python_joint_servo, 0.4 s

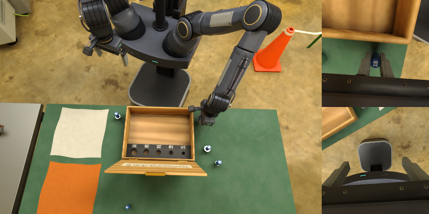R joints -45 21 -9 95 -13 77 41, 376 -30 312, 0 0 -100, 0 -100 0, 110. L joints 56 31 28 108 -37 40 -74, 381 396 53, 5 -13 -99, -93 -38 0, 17. Torso joints 530. Base. Camera 745 353 1002, -34 -16 -93, -40 91 -1
right.servo_j([-0.789, 0.364, -0.159, 1.660, -0.229, 1.341, 0.712])
right.gripper.move(0.110)
left.servo_j([0.978, 0.538, 0.481, 1.894, -0.641, 0.695, -1.284])
left.gripper.move(0.017)
torso.move(0.530)
base.move(0.000, 0.000, 0.000)

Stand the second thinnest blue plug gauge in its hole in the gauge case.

left.servo_j([0.956, 0.434, 0.519, 1.853, -0.546, 0.809, -1.242])
left.gripper.move(0.000)
